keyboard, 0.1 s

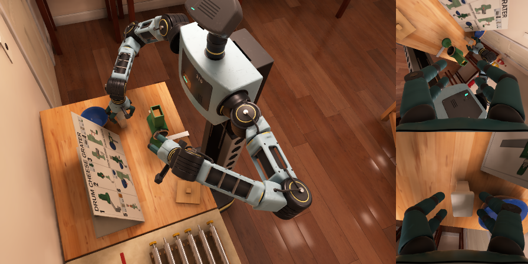R -244 1219 815, -5 99 9, -84 0 -54, 60, tips 19 -38 131, 19 38 131, -19 37 131, -19 -38 131. L -31 899 482, -31 73 60, -78 -56 28, 53, tips 18 34 131, 19 -35 131, -19 -34 131, -19 34 131. Base. Camera 1301, 7 85 52, 100 -8 0

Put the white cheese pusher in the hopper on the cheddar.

L> r1 s1
